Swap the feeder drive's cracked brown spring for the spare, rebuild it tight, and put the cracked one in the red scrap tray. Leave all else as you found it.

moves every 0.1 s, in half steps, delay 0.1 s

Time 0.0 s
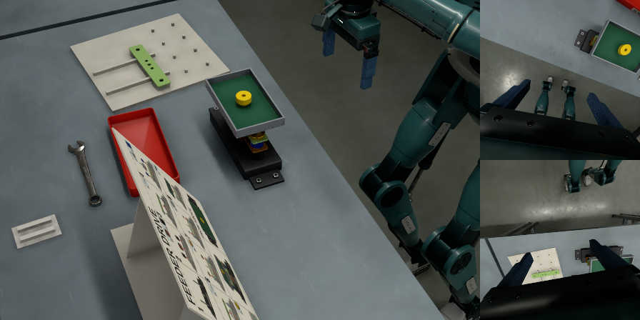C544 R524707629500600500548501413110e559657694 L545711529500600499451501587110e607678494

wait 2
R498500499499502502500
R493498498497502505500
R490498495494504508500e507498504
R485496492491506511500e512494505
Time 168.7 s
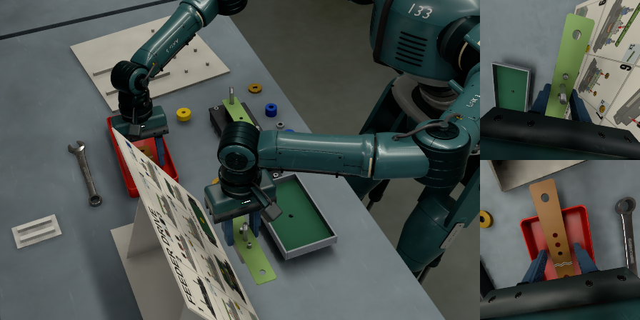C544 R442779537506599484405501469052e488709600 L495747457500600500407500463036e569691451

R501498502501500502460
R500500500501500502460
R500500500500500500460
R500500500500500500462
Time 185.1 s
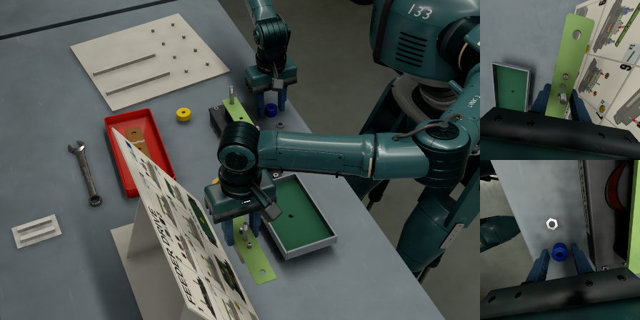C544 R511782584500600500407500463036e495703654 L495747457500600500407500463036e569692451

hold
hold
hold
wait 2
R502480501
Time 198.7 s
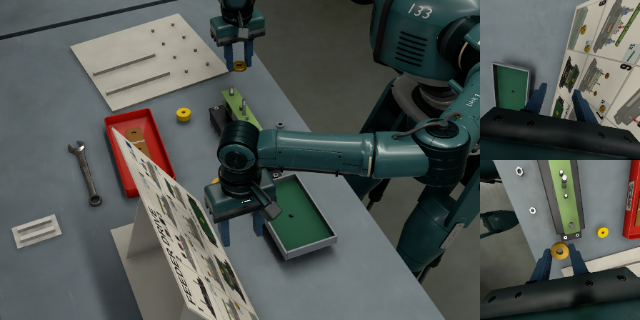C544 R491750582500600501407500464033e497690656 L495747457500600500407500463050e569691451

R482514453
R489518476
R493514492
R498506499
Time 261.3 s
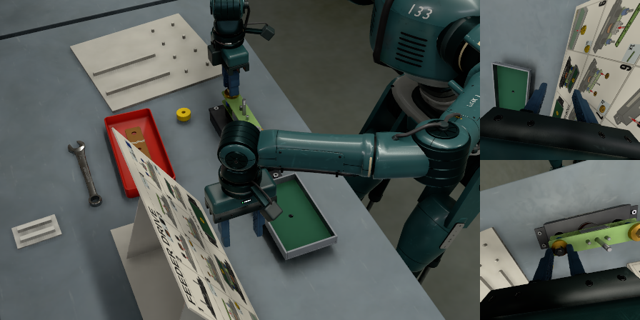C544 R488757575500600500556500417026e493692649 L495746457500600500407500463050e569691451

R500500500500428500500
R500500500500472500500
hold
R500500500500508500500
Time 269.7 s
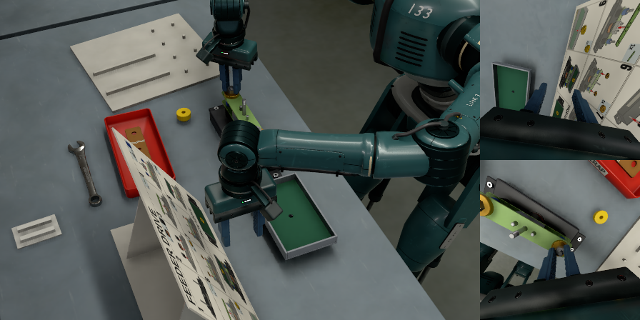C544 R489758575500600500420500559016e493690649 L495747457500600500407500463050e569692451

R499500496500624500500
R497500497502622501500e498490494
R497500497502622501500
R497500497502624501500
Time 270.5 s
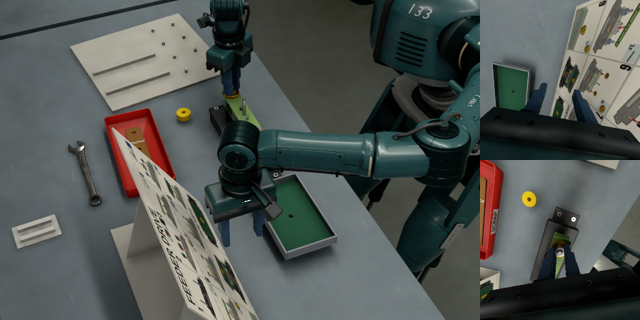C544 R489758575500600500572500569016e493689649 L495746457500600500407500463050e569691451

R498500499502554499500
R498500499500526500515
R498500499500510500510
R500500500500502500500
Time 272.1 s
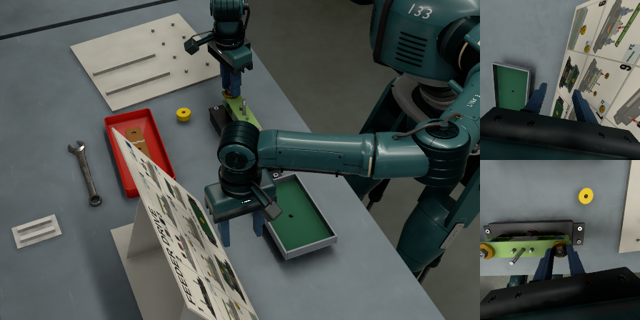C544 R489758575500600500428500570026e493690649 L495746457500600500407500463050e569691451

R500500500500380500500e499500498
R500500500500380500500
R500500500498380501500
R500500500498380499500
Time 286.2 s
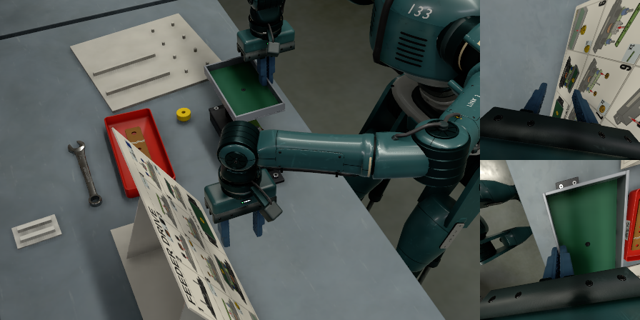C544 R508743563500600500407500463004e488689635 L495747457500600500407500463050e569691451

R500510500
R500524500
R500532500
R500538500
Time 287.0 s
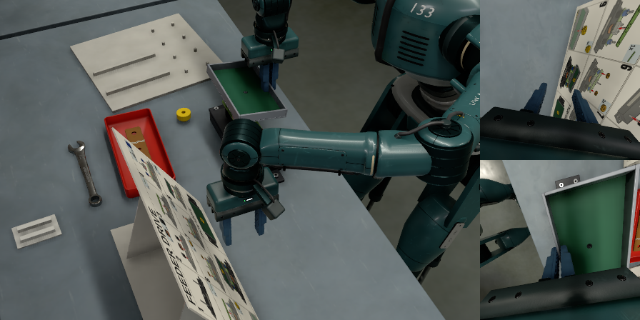C544 R509747563497600499407497464006e488692635 L496746457500600500407500463050e569691451

hold
hold
R489526497
R489512497
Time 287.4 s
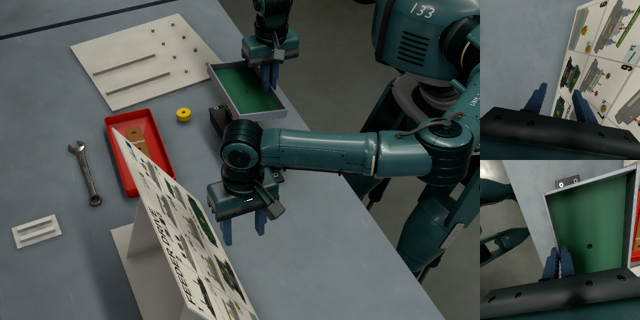C544 R509748563497600499407497464006e488692635 L496746457500600500407500463050e569691451

R489500497
R491490498
R496488499e502486499
R498486501
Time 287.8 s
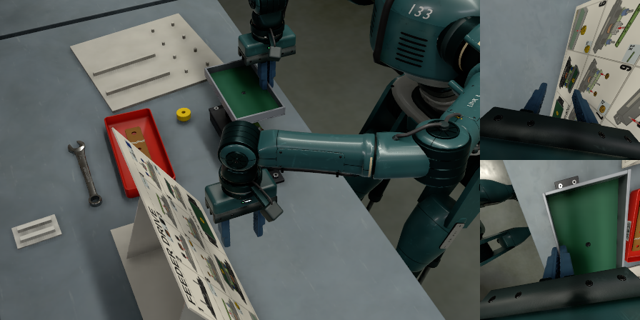C544 R508745563499600500407499464004e488690635 L495747456500600500407500463050e569692451

R500486500
hold
hold
hold
hold
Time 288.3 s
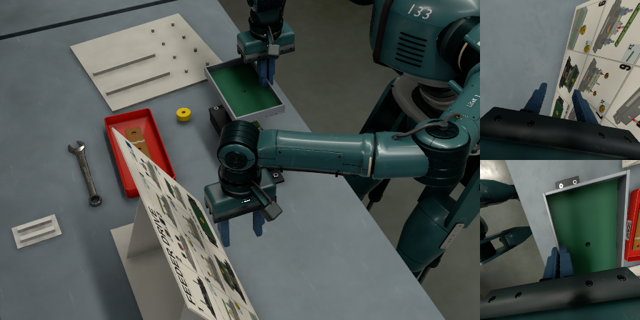C544 R508744563500600500407500464004e488689635 L495746457500600500407500463050e569691451

R499498498
R499502498
R499508498
R502510499
R502508499
R500502500
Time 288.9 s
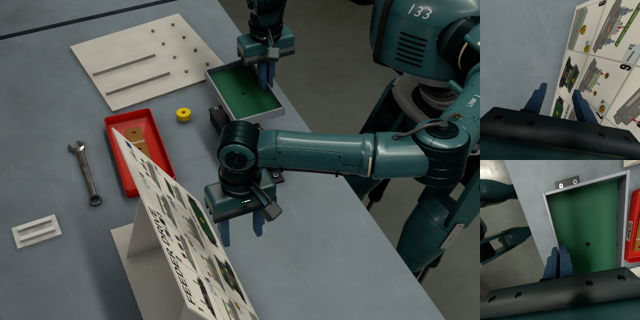C544 R508746562500600500407500464004e488690635 L495746457500600500407500463050e569691451

hold
hold
R500510500
R500524500
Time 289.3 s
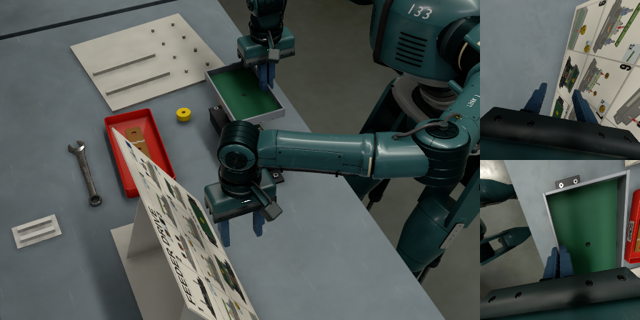C544 R508747562500600500407500464004e488691635 L495746457500600500407500463050e569691451

R500530500
R500524500
hold
hold
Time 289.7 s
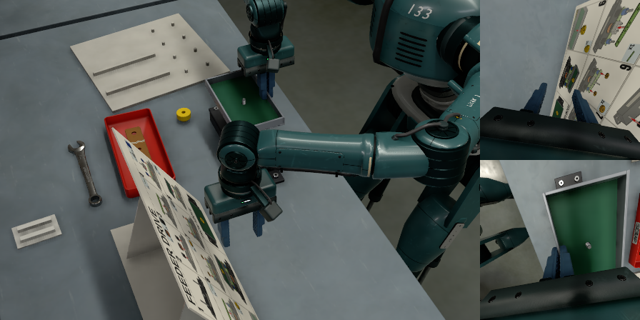C544 R508752562500600500407500464004e488694635 L495746457500600500407500463050e569691451

R500500500
hold
R500502500500500500521
hold
hold
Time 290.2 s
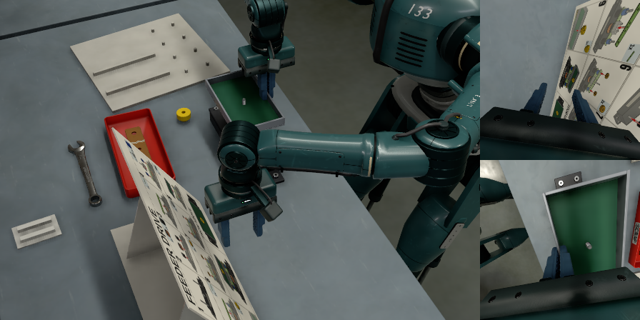C544 R508753562500600500407500464005e488694635 L495746457500600500407500463050e569691451

hold
hold
hold
R500498500
R500482500
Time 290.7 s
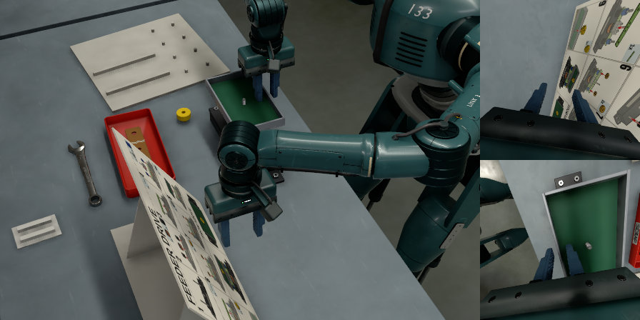C544 R508753562500600500407500464025e488694635 L495746457500600500407500463050e569691451

R498464501500500500523
R485460507
R467464514
R438478523
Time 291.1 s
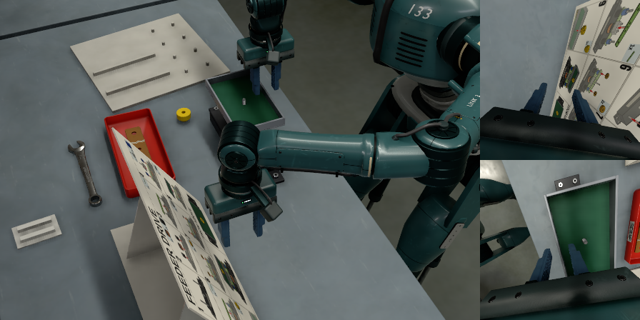C544 R506746563500600500407500464042e489691637 L495746457500600500407500463050e569691451

R416488532
R403496538
R399500539e513502538
R399502539
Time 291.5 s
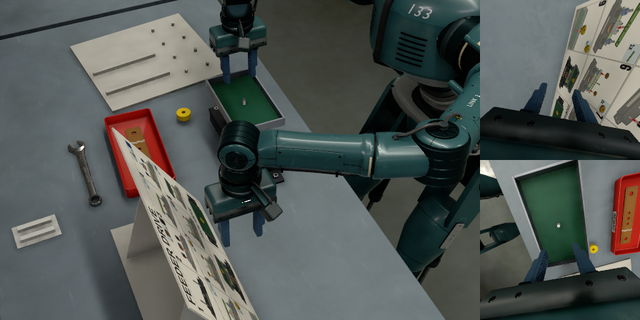C544 R488743570500600500407500464048e492692646 L495746457500600500407500463050e569691451

R400502536
R402508536
R410520534
R435544526
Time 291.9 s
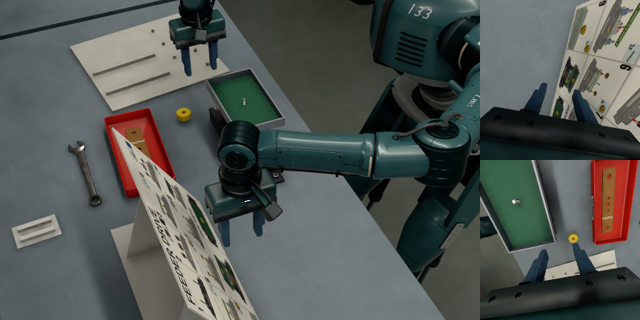C544 R467745578500600500407500464048e492694648 L495746457500600500407500463050e569691451

R461568516
R483588507
R496594501
R502584499
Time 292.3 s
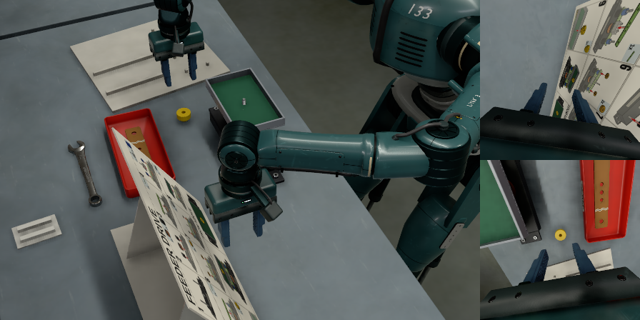C544 R460760581500600500407500464048e492700648 L495746457500600500407500463050e569691451

R502568499e499520496
R499548498e499512496
R500530500e499506498
R500514500
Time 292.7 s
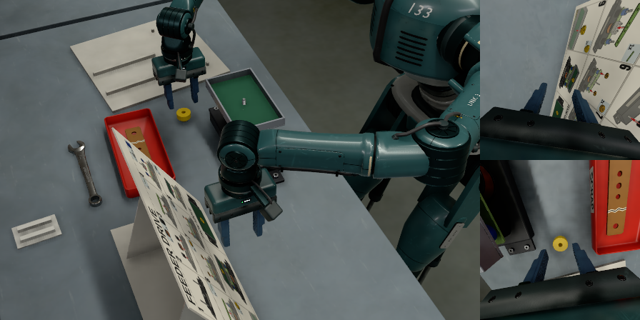C544 R460773581500600500407500464048e492704647 L495747457500600500407500463050e569691451

hold
hold
hold
hold
R500516500
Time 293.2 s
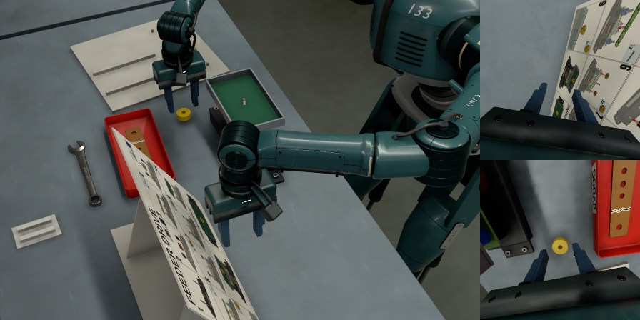C544 R460774581500600500407500463048e492704647 L495746457500600500407500463050e569691451

R500532500
R500536500
R500528500
R500514500
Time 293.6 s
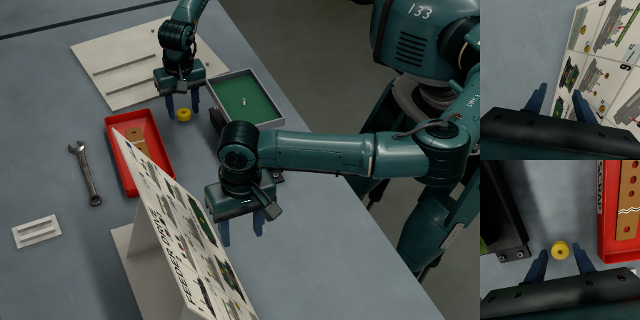C544 R460780581500600500407500463048e491706646 L495746457500600500407500463050e569691451

hold
R498500501
R498500501500500500460
R500500500500500500460
R502500499500500500460
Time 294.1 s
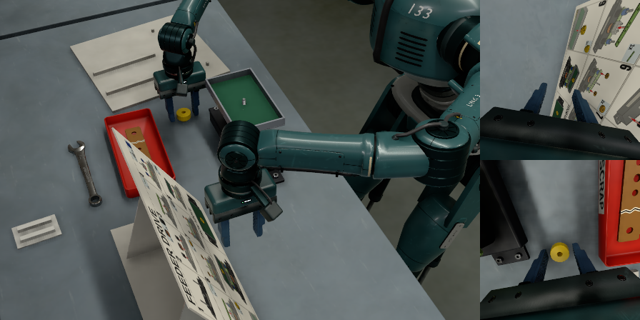C544 R460781581500600500407500463042e491706646 L495746457500600500407500463050e569691451

R500500500500500500462
hold
hold
hold
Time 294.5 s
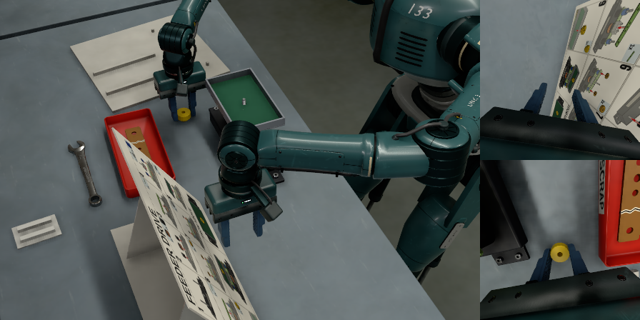C544 R460781581500600500407500463032e491707646 L495746457500600500407500463050e569691451

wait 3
R500480500
R500454500
R499426498
R500408500499498498500
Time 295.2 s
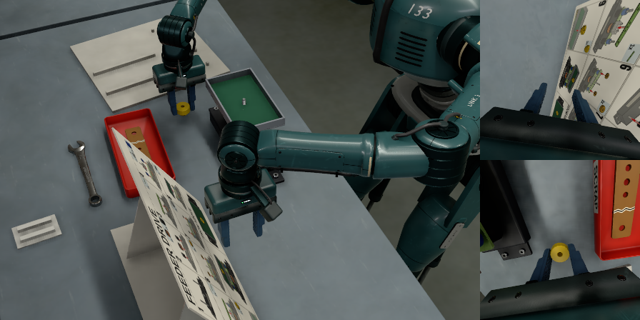C544 R460772581499600500407500463032e492703647 L495746457500600500407500463050e569691451

R500398500499490498500
R502400499500474500500
R508410493500444500500
R519424488500416500500e501466496
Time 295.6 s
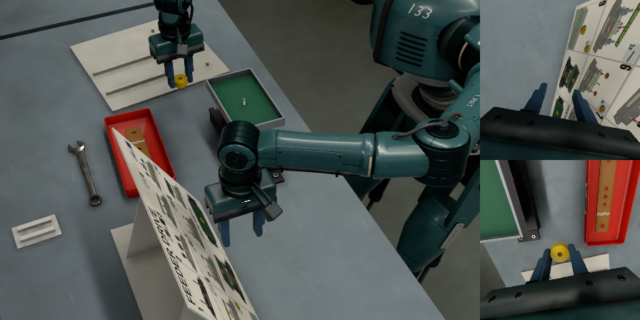C544 R460751580500600500417500445032e492697649 L495746457500600500407500463050e569691451

R537446476500400500500
R552464465500398500500
R561482461500398500500
R564494458500398500500
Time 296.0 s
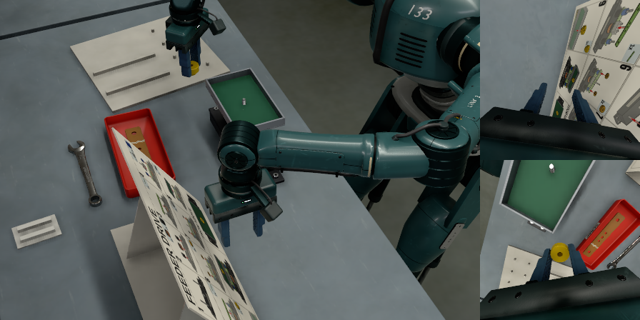C544 R470743574499600500475500403032e491693646 L495746457500600500407500463050e569692451

R566500457499398498500
R566500457499398498500e489498472
R566500457499398498500e490492466
R564502458498398501500
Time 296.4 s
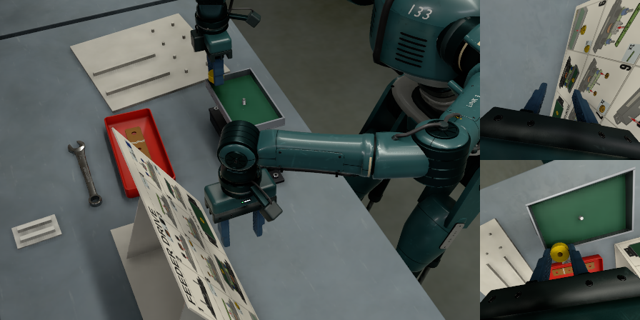C544 R484743565500600500547500412032e489692640 L495746457500600500407500463050e569691451

R561506461498406501500
R552510465499418498500
R533516478499438498500
R515518489500460500500
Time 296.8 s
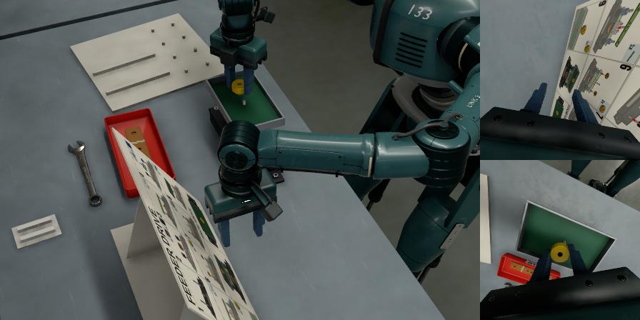C544 R495745558500600500589500454032e487694633 L495746457500600500407500463050e569692451

R506510498500480500500
R502504499
hold
hold
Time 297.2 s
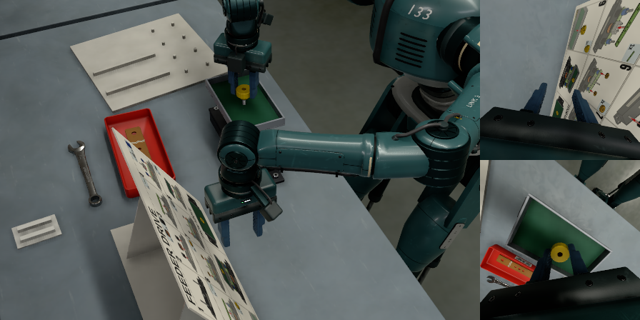C544 R496746557500600500593500462032e487695632 L495746457500600500407500463050e569692451

hold
R500508500
R500514500
R500518500
R500514500
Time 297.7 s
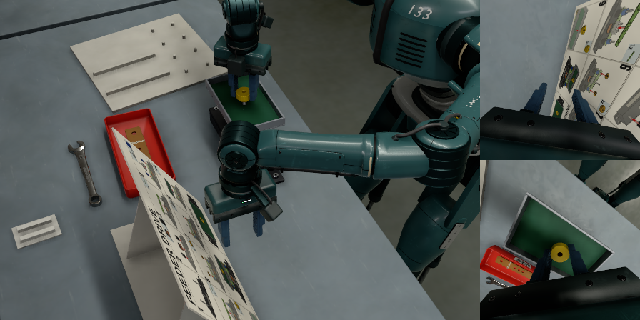C544 R496749557500600500593500462032e487696632 L495746457500600500407500463050e569692451

R500508500
R500504500
hold
hold
R500504500500550500500e501492502
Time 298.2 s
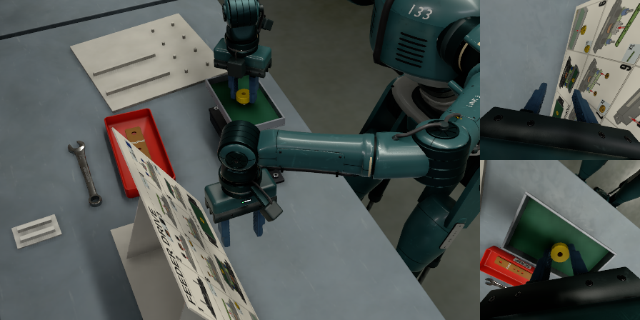C544 R496749558500600500593500462032e487696632 L495746457500600500407500463050e569692451

R500504500500600500500
R500504500500622500500
R500504500500624500500
R500504500502624499500
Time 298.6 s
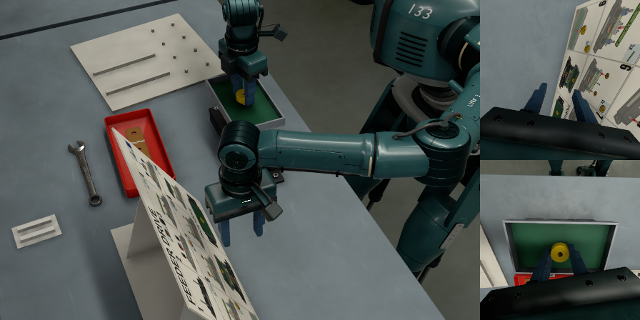C544 R496749558500600500539500408032e487695632 L495746457500600500407500463050e569691451

R500504500502624499500e500496500
R500504500502624499500
R500504500502624499500
R500504500502624499500e501492496
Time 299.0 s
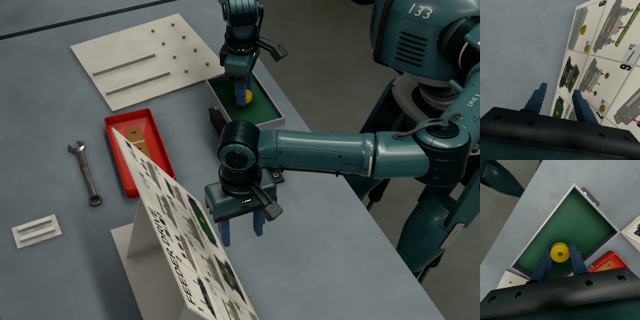C544 R496749558500600499453499412032e487694633 L495746457500600500407500463050e569691451

R500504500502624499500
R500504500504624499500
R500504500504626499500
R500504500502626499500
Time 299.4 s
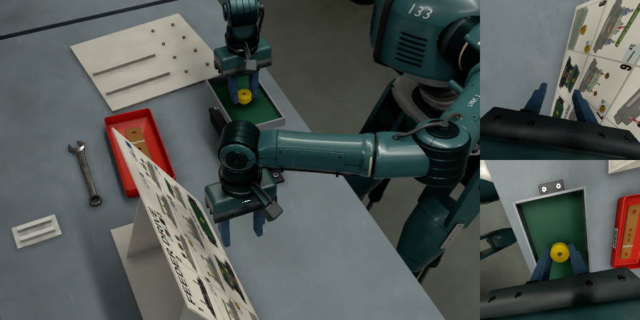C544 R496749558500600500402499481032e487693633 L495746457500600500407500463050e569691451

R500502500502624499500e501490496
R500502500502624499500
R500502500502624499500
R500502500501624498500
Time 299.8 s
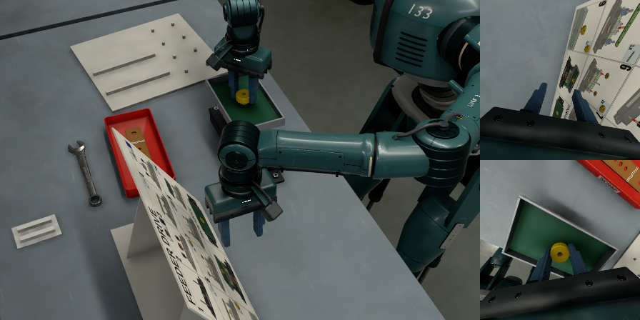C544 R496750558499600500424500565032e487692632 L495746457500600500407500463050e569691451

R500502500502624499500e501490496
R500502500502622499500
R500502500502622499500
R500502500502624499500
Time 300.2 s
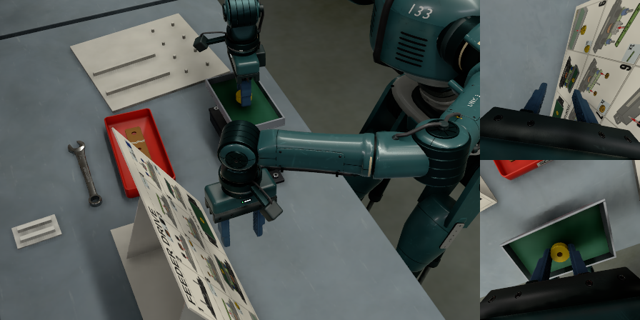C544 R496750558500600500503500600032e488690632 L495746457500600500407500463050e569691451

R500502500502622499500
R500502500502606499500e501488498
R500502500502586499500
R500502500502554499500
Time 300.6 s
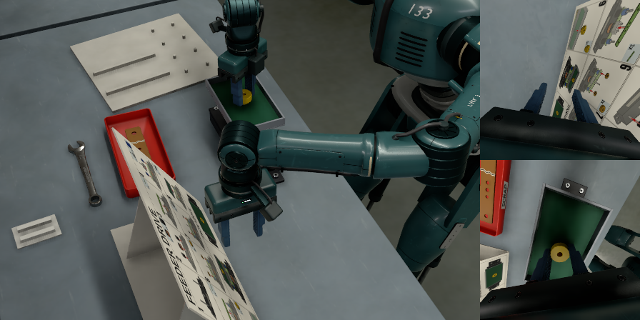C544 R496750558500600499571501570032e488689632 L495746457500600500407500463050e569691451

R500502500502526499515
R500502500502508499510
hold
hold
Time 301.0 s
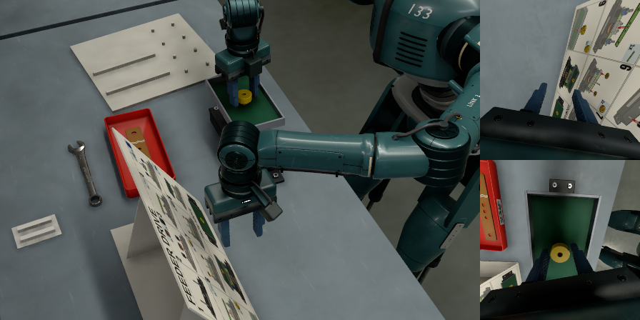C544 R496750558500600500579500561042e488688632 L495747457500600500407500463050e569691451

R500500500500492500500
R500500500500452500500
R500500500500408500500
R500500500499384498500
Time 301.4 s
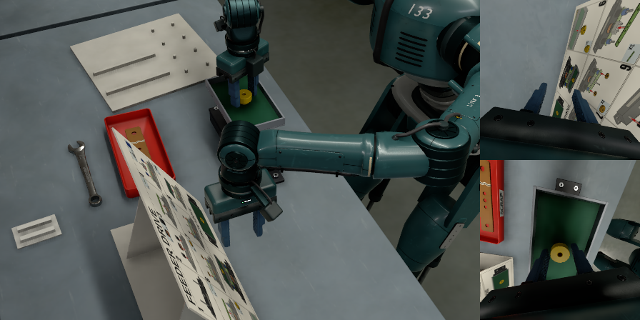C544 R496750558500600500555500584042e488689632 L495746457500600500407500463050e569691451

R500500500498380499500
R500500500498380501500e500502500
R500500500498380501500
R500498500500380500500
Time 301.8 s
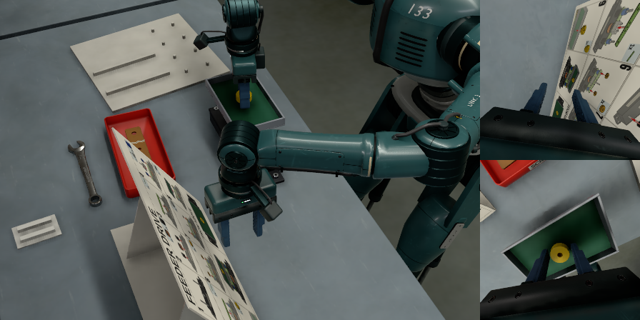C544 R496750557500600500471500596042e488691632 L495746457500600500407500463050e569691451

R498500501500380500500
R500500500498380501500
R500500500498380499500e501500502
R500500500498380499500
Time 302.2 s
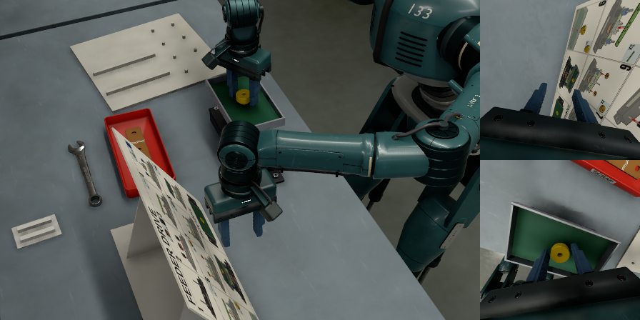C544 R496750558500600500408500540042e487692632 L495747457500600500407500463050e569691451

R500500500498380501500
R500500500498380501500
R500500500500380500500
R500500500500380500500e499502498
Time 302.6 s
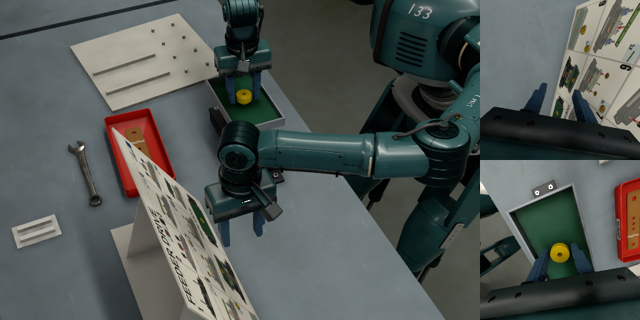C544 R496750558500600500411500455042e487694632 L495746457500600500407500463050e569691451

R500500500498380501500
R500498500498380501500
R500500500500380500500
R500500500500380500500e499504498
